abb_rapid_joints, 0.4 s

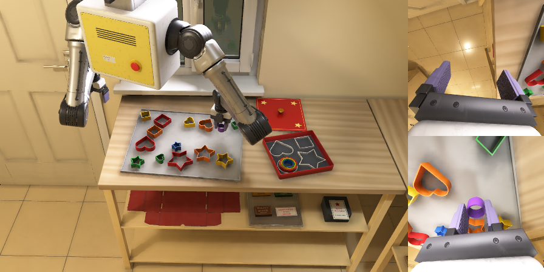R joints -17 46 -33 122 26 -80 42, 220 -280 86, 0 0 -100, 5 -100 0, 34. L joints -42 -9 25 138 10 -96 -24, 111 324 148, 0 0 -100, 0 -100 0, 94. Torso joints 653. Base. Camera -1067 -747 1319, 66 29 -69, 40 -92 0
T_ROB_R: MoveAbsJ [-16.8,46.2,-32.5,121.6,25.6,-79.7,42.1], vmax, fine, tool0;
T_ROB_R: g_MoveTo 34.0;
T_ROB_L: MoveAbsJ [-41.8,-9.1,25.0,138.1,10.2,-96.4,-23.5], vmax, fine, tool0;
T_ROB_L: g_MoveTo 94.0;
Set_torso [653.5];
Set_base [0.0,0.0,0.0];

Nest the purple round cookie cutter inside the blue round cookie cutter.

T_ROB_R: MoveAbsJ [-25.8,59.0,-24.9,118.2,34.5,-65.5,38.3], vmax, fine, tool0;
T_ROB_R: g_MoveTo 31.1;
T_ROB_L: MoveAbsJ [-41.8,-9.1,25.0,138.1,10.1,-96.4,-23.5], vmax, fine, tool0;
